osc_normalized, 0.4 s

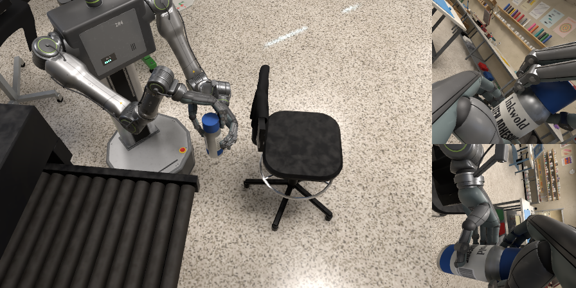R 743 60 1159, 60 -14 -79, 22 98 -1, 57, tips 19 19 148, 26 94 149, 5 93 149, -15 87 145, -33 90 130. L 749 66 1089, 34 -93 -11, -94 -34 0, 63, tips 18 -13 148, 25 -94 149, 5 -94 149, -14 -94 145, -33 -107 130. Camera 1396 -335 2145, -48 30 -82, 61 79 -7

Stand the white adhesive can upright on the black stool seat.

[0.000, 0.000, 0.000, 0.000, 0.000, 0.000, 0.26, 0.000, 0.000, 0.000, 0.000, 0.000, 0.000, 0.000, 0.000, 0.000, 0.000, 0.000, 0.000, 0.000, 0.000, 0.000, 0.000, 0.000, 0.000, 0.000, 0.000, 0.000, 0.22, 0.013, -0.231, -0.042, 0.000, 0.121, -0.012, 0.000, 0.032, -0.013, 0.000, 0.027, -0.004, 0.005, 0.018, 0.005]
